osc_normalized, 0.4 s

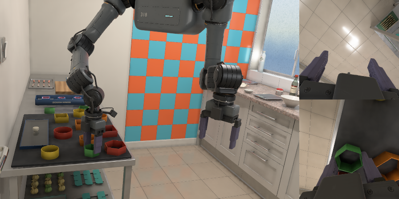R 398 -32 40, 1 1 -100, -9 -100 -1, 55. L 274 421 190, 0 0 -100, 0 -100 0, 94. Base. Camera 1080 726 524, -78 -57 -26, -61 79 9

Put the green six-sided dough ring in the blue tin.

[-0.022, -0.027, 0.213, 0.000, 0.000, 0.000, -0.11, 0.000, 0.000, 0.000, 0.000, 0.000, 0.000, -1.00, 0.000, 0.000, 0.000]
